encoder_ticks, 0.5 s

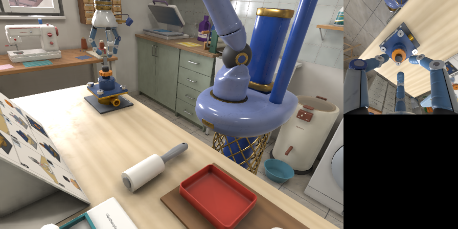R joints 36 27 -7 78 3 75 -62, 441 -332 220, 0 0 -100, 95 32 0, 48, tips 0 -38 146, 25 14 145, -25 14 145. Torso joints 558. Base. Camera 801 448 410, -60 -64 -48, -75 65 6
2463,2355,1972,2941,2084,2900,1345,48,0,-38,146,25,14,145,-25,14,145,558,0,0,2048

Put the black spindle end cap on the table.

2441,2390,1929,2931,2106,2877,1546,61,0,-38,147,33,19,147,-33,19,147,558,0,0,2048
